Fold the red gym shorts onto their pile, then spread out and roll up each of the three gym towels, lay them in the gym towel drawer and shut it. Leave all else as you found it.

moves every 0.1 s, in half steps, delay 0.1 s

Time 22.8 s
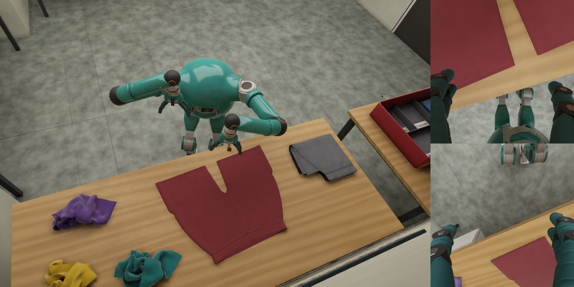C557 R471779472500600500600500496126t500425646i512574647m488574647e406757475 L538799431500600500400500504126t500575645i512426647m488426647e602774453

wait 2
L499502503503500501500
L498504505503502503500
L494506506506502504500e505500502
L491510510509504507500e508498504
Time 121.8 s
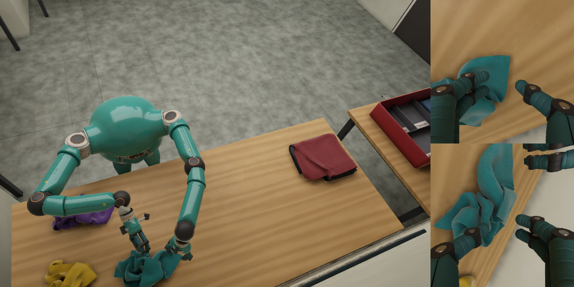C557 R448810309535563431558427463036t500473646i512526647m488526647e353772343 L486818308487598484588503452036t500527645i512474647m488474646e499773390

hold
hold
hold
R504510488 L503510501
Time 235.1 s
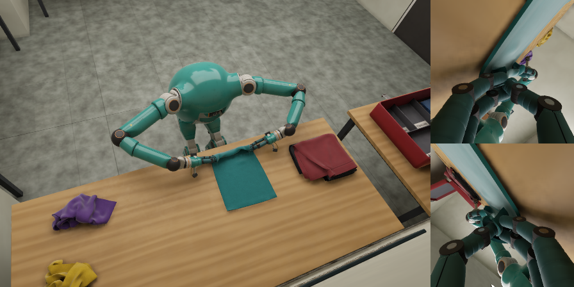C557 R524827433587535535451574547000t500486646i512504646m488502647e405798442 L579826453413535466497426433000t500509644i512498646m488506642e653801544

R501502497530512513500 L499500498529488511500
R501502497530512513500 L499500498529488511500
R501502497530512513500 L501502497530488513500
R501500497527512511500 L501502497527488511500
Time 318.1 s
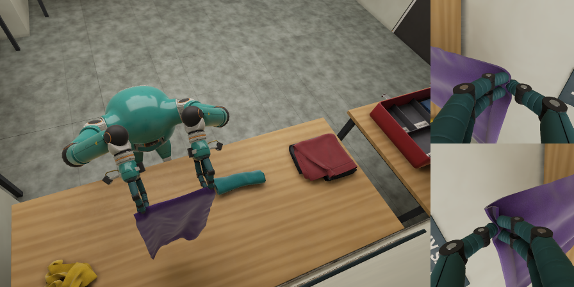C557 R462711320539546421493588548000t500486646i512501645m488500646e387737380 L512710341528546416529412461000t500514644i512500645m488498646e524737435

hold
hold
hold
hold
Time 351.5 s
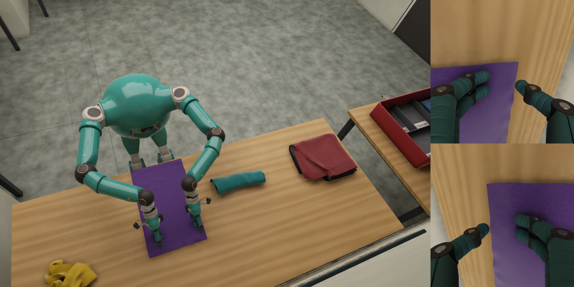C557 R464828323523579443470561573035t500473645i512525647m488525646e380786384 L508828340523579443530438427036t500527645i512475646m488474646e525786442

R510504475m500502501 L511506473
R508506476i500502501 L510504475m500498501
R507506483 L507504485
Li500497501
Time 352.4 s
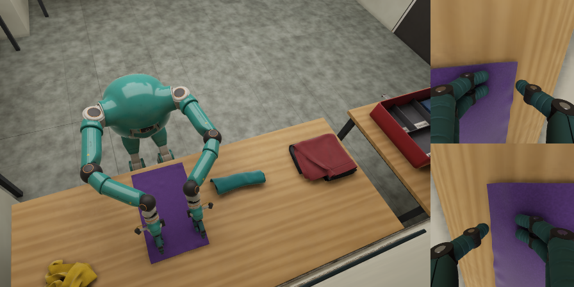C557 R466828318523579443470561573039t500471645i512527647m488528646e386787385 L510827335523579443530439427040t500529645i512472647m488472647e520787439

R481452537507500502500i500505500m500505500 L487450541506500504500i500496500m500496500
R473474554511500500500i500499500m500499500 L479472561509500507500i500501500m500501500
R469486560513500502500 L479486565512502509500i500503500
R467488563513498502500m500497500 L479488565512502509500i500503500
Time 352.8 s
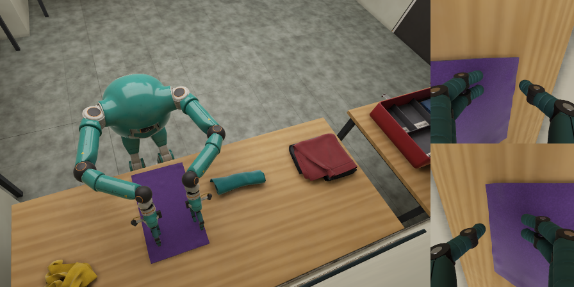C557 R461820327523583448470556577049t500468645i512533647m488534647e380783385 L507819345520583447531444424049t500533645i512466647m488466647e524782443

R468488565515498501500e457484499 L478488569512500509500e531484527
R468488565516500503500 L476486570512500510500e530482530
R468488565516500503500 L478486568512500510500
R469488562515500501500 L479488567512500509500
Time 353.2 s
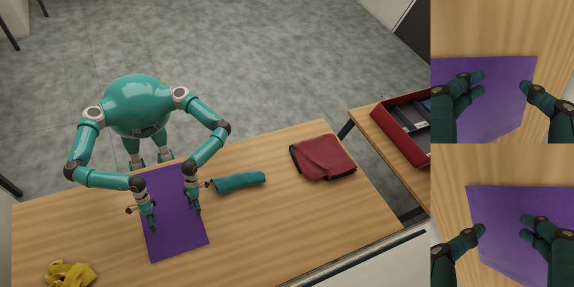C557 R454817341522588457469548582047t500467645i512532647m488532647e371780384 L502816360514588454534452419048t500533645i512468647m488468647e531779449

R469488562515500501500 L479488567512500509500
R467488563516498503500 L479488567512500510500
R467486563514498503500 L479488567512502510500
R470488564513500502500 L479490567513502508500
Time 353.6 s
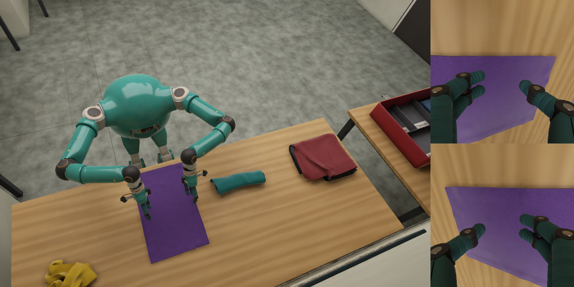C557 R447814355521592467468539586047t500467645i512532647m488532647e363778385 L498813375508592461537461416048t500533645i512468647m488468647e537777454

R471498566516500503500e474490505 L478500568513500508500
R468508565518498504500e470494505 L478508568514500510500e516498522
R468512565518498502500e472500504 L478512568515502512500e518496526
R471514566518498502500e472506504 L478510568515504512500
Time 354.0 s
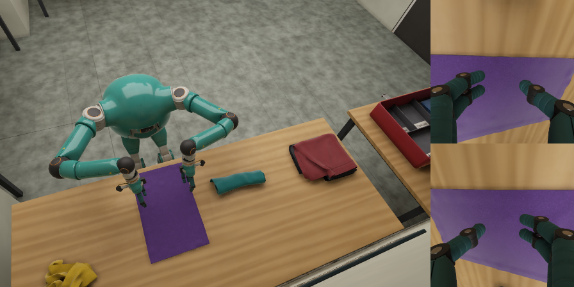C557 R441814370520595477467528590047t500467645i512532647m488532647e357777386 L493813390502595470539472412048t500533645i512468647m488468647e541777460

R471514566518498504500e476502504 L478514568516502509500
R471512566518498504500 L478512568514502510500
R471512566518498502500 L478512568514502510500
R469514567518498502500 L478514568514502510500
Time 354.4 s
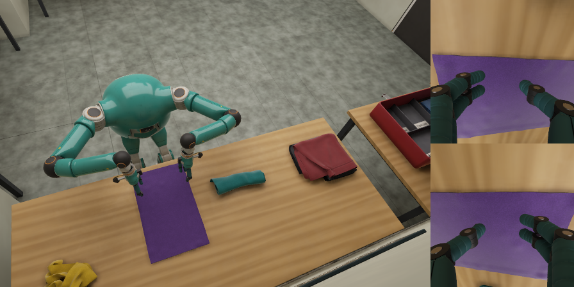C557 R434817385519598490465516592047t500467645i512532647m488532647e351777387 L488816405494598480539484409048t500533645i512468647m488468647e544777465

R470514564518498504500 L478514568514502510500
R470512564518496504500 L479514567517502511500
R470512564518496502500 L479512567517502511500
R471512561516498503500 L481510564514502510500e514498527
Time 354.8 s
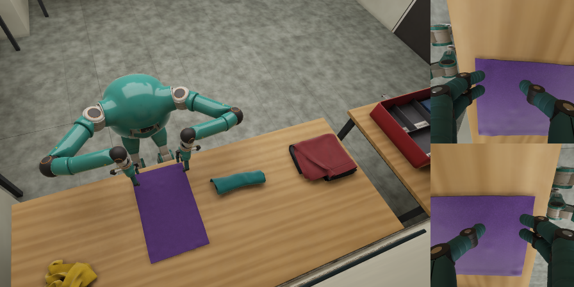C557 R427820399517599503463504593047t500467645i512532647m488532647e346779388 L483819420486599491538497408048t500533645i512468647m488468647e548778470

R482506538510500503500 L487506541
R494502513
L499500498503500501500
L499500498
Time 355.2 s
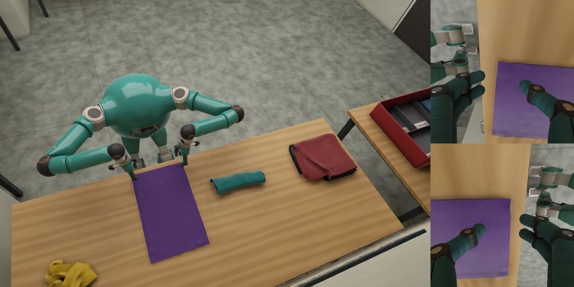C557 R424821406516598508463498593047t500467645i512532647m488532647e343779389 L481820427483598495538502407048t500533645i512468647m488468647e549778473

hold
R500502500 L500502500
R500510500 L501510497500502500500
R499518498502500499500 L501518496
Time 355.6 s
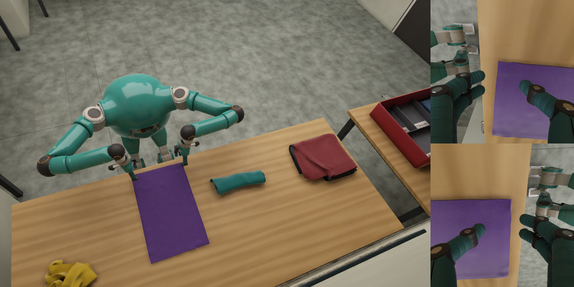C557 R424822406516598509463498593047t500467645i512532647m488532647e343779389 L481821427483598496538503407048t500533645i512468647m488468647e549778473

R499522498502502499500 L501522496500504500500
R500522500e496502501 L499522496
R500522500 L501522496498502501500
R500520500500502500500 L501522496498502501500
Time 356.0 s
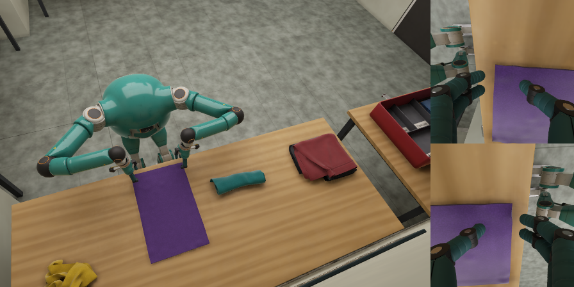C557 R424826406516598509463497593047t500467645i512532647m488532647e342781389 L480825426483598496535503407048t500533645i512468647m488468647e549780472

R498522501 L502522495500504500500
R500520500500502500500 L501520497
R500514500
L500504500
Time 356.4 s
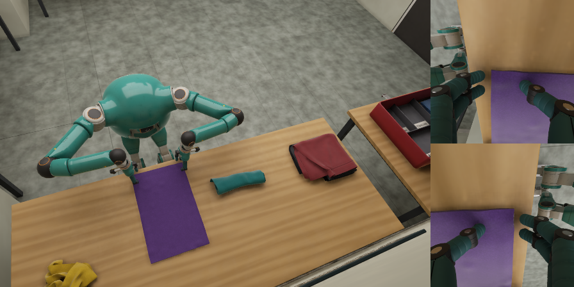C557 R424831406516598509465497594047t500467645i512532647m488532647e341783389 L481830425482598497534503406048t500533645i512468647m488468647e550783472

hold
L500500500
hold
R500502500 L500502500
R500504500 L500504500
R500506500 L498506501
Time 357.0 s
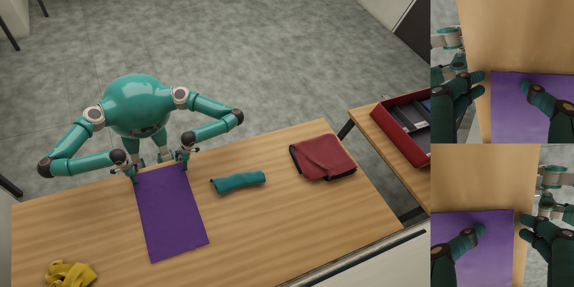C557 R424831406516598509465497594047t500467645i512532647m488532647e341783389 L481830425483598497534503406048t500533645i512468647m488468647e550783472

R501506502 L498506501
R501506502 L499506498
L499506498
R500506500 L500506500
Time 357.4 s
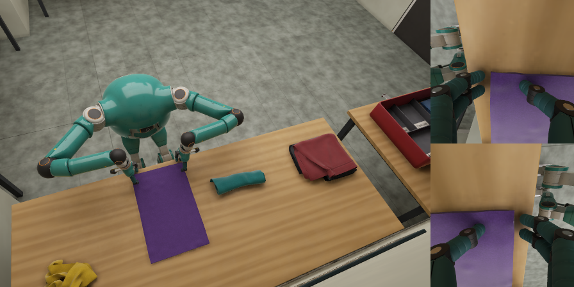C557 R424832406516598509465498594047t500467645i512532647m488532647e341783389 L481831425483598496534502406047t500532645i512468647m488468647e550783472

L498506501t500500501
hold
Rt500500501 Lt500500501
L500506500
Ri500499500
Rt500504500i500495499m500495499 Lt500496501i500504500m500505500
Rt500505500i500494500m500494500 Lt500495500i500505500m500506499
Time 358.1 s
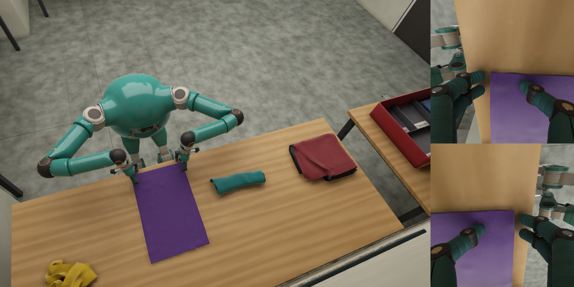C557 R424832406516598508465498594047t500467646i512532647m488532647e341783389 L481831425483598496534502406047t500532645i512468647m488468647e550784472

Rt500505500 Lt500495500i500505500
Rt500505500i500495500m500495500 Lt500494500i500505500m500506500
Rt500505500i500495500m500495500 L499506503i500505500m500505500
R501504502t500505500i500495500m500494500 Lt500494500i500505500
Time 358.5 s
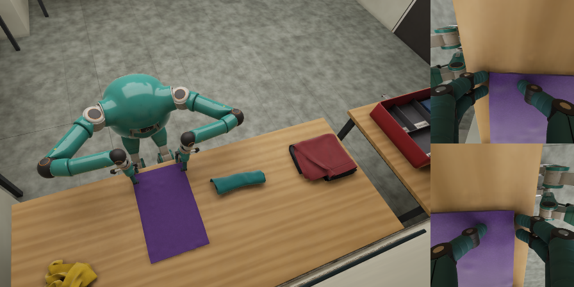C557 R424832406517598508465498594039t500470646i512526647m488526647e341783389 L481831425483598495534501406039t500529646i512473647m488473646e550784472

Rt500505500i500495500m500495500 Lt500494500i500505500m500505500
R500506500t500505500i500495500m500494500 L501504502t500494500i500505500m500505500
Rt500505500i500495500m500494500 Lt500494500i500505500m500505500
Rt500505500i500495500m500494500 L500506500t500494500i500505500m500505500
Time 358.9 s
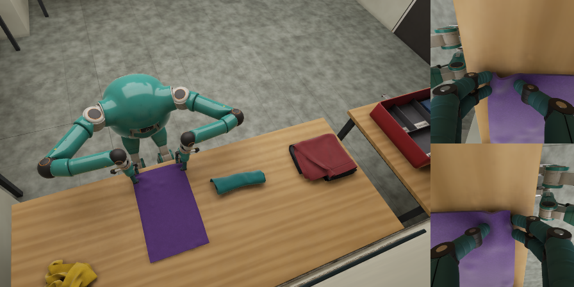C557 R424832406516598508465498594029t500474646i512521647m488520647e341783389 L481831425483598496534502406028t500524646i512479647m488479647e550783472

Rt500505500i500495500m500494500 Lt500494500i500505500m500505500
Rt500505500i500494500m500494500 L499506503t500494500i500505500m500505500
Rt500505500i500494500m500494500 Lt500494500i500505500m500505500
Rt500505500i500494500m500494500 Lt500494500i500505500m500505500
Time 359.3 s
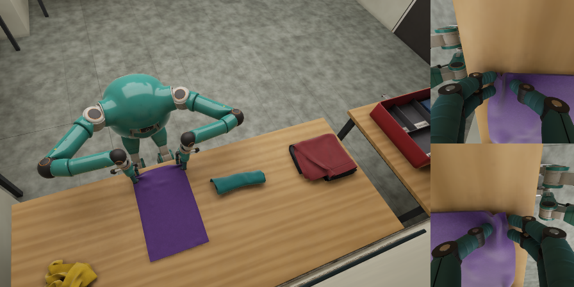C557 R424832406516598508465498594019t500479646i512515647m488513647e341783389 L481831425483598496534502406017t500518646i512485647m488484647e550784472

Rt500505500i500494500m500494500 Lt500494500i500505500m500505500
R498504501t500505500i500494500m500494500 Lt500494500i500506500m500505500
Rt500505500i500494500m500493500 Lt500494500i500506500m500506500
Rt500505500i500494499m500493499 Lt500499500i500506500m500506500
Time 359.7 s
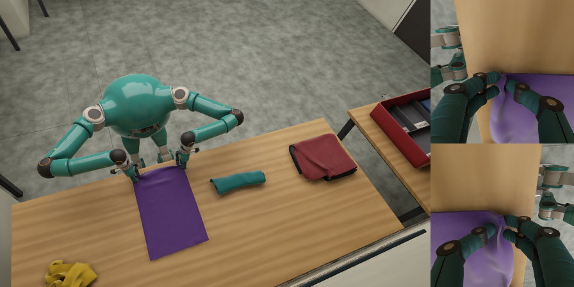C557 R424832406516598509465497594008t500483646i512510647m488507647e341783389 L480831425483598496534502406006t500513646i512489647m488490647e550784472

R500506500t500506500i500493499 Lt500500499i500507499m500507499
Rt500501499i500493499 Li500508499m500508499
Rt500503499i500495499m500497499 Li500508499m500508499
Rt500514494i500489495m500489495 Lt500486494i500510495m500509495
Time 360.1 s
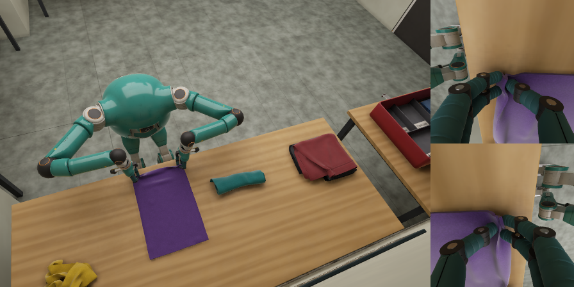C557 R424831406516598509465497594003t500485647i512507648m488504648e341783389 L480831426483598496534502406004t500514646i512493648m488493648e550783472

Rt500525488i500482490m500481490 Lt500475488i500517490m500517490
Rt500532482i500476486m500476485 L503506497t500467482i500523486m500523486
Lm500523487
R498504501m500476486
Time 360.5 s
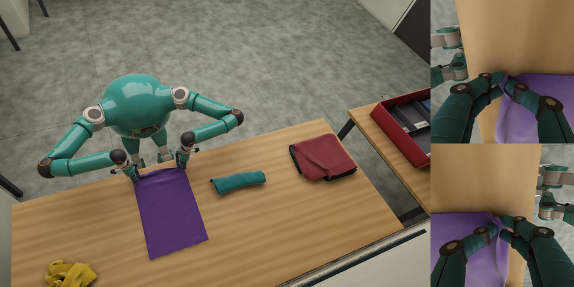C557 R424832406516598509465497594000t500486646i512505647m488502647e341783389 L480831425483598496533503406000t500511645i512496646m488495647e550784472

Lt500471483
hold
L500504500
hold
R500506500
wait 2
R497496499506502487500 L503496501495498515500
R495488498510504475500 L504488501489498529500
R495482498512504468500i500478487 L507482502486498533500
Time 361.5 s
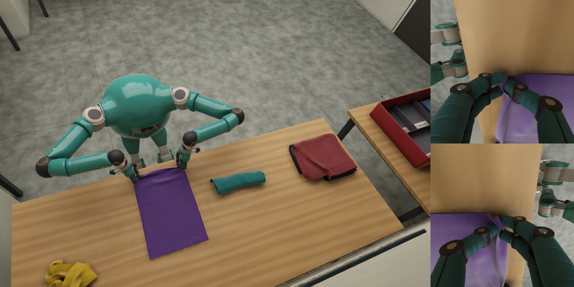C557 R424831406523597511466497594000t500486645i512504647m488502647e339784390 L481830425475597494534503406000t500511645i512496646m488495647e551784474

R497480497511504466500t500525487i500482490m500480489 L507480502486496533500t500474485i500520489m500521488
R496480495511504466500t500520491i500486493m500485492 L506480500486496533500t500471483i500522488m500523487
R496482495512504468500t500515493i500490495m500488494 L504480501489496534500
R497488497516510473500t500519492i500487494m500486493 L504488501496490531500
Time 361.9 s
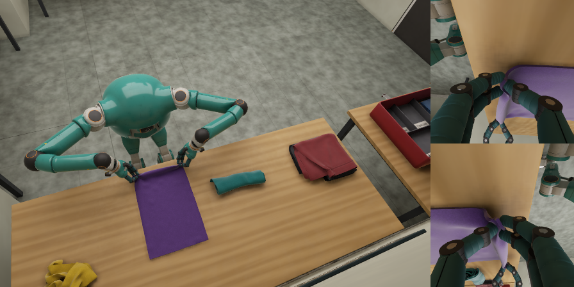C557 R424826405546587518468497595000t500486646i512505647m488502647e324784397 L481826425453587484536502407000t500511645i512496646m488495647e556784490

R497494497522514479500t500522490i500485492m500483491 L506496498505486530500t500474485i500520489m500521488
R499498496526516482500t500519492i500487494m500486493 L504498499506484530500t500475486i500519490m500520489
R499500496526518482500t500518492 L504498499508484529500t500481490i500515492m500516492
R497500497524518483500 L504498499508484529500t500482491i500514493m500515492
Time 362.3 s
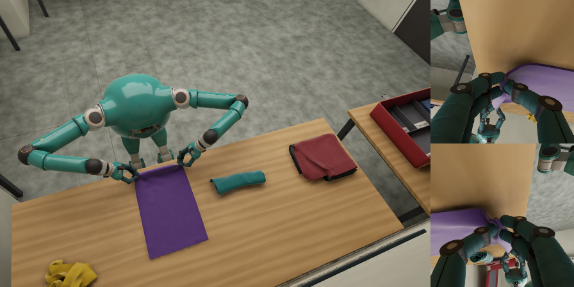C557 R424825405561575525477486596001t500486646i512505647m488502647e316783404 L482824425437575480544513411000t500510645i512496646m488494647e558785500

R497498497524516485500t500521490i500484492m500483491 L504500499508484529500t500486494i500510495m500512494
R499498498526516484500t500524488i500482491m500481490 L504500501508482529500t500485493i500511495m500513494
R499500498526516482500t500527485i500480489m500479488 L504498499508482529500t500482491i500514493m500516492
R497500497526518482500t500529484i500478488m500477487 L504498499508484529500t500479489i500516492m500518491
